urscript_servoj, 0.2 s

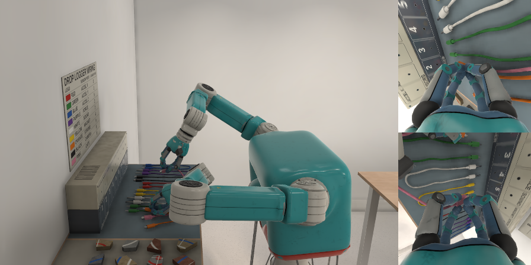R joints 116 56 -80 121 -95 83 -43, 460 -119 130, 50 0 -86, 60 -71 35, 8, tips 0 -16 122, 6 0 117, 0 5 116, -17 0 122. L joints 99 36 -84 120 -140 80 -39, 493 3 32, 73 -23 -64, -64 -54 -54, 1, tips 0 8 122, 6 0 121, 0 -6 121, -10 0 122. Torso joints 278. Base. Camera 379 1142 650, -3 -96 -29, -100 3 2
servoj([2.0262, 0.9827, -1.4021, 2.1193, -1.6579, 1.4490, -0.7466]) # right
rq_move(238) # right
set_thumb([0.000, -0.016, 0.122]) # right
set_index([0.006, 0.000, 0.117]) # right
set_middle([0.000, 0.005, 0.116]) # right
set_ring([-0.017, 0.000, 0.122]) # right
servoj([1.7213, 0.6333, -1.4612, 2.0921, -2.4363, 1.3903, -0.6765]) # left
rq_move(254) # left
set_thumb([0.000, 0.008, 0.122]) # left
set_index([0.006, 0.000, 0.121]) # left
set_middle([0.000, -0.006, 0.121]) # left
set_ring([-0.010, 0.000, 0.122]) # left
set_torso([0.278])
set_base([0.000, 0.000, 0.0000])

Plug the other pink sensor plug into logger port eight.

rq_move(255) # right
set_thumb([-0.001, -0.003, 0.115]) # right
set_index([-0.003, 0.000, 0.111]) # right
set_middle([0.000, -0.002, 0.112]) # right
set_ring([0.007, 0.006, 0.106]) # right
servoj([1.7066, 0.6001, -1.4763, 2.0916, -2.4655, 1.4071, -0.6506]) # left
rq_move(255) # left
set_thumb([0.000, -0.001, 0.117]) # left
set_index([-0.006, 0.000, 0.113]) # left
set_middle([0.000, 0.004, 0.115]) # left
set_ring([0.002, 0.000, 0.115]) # left
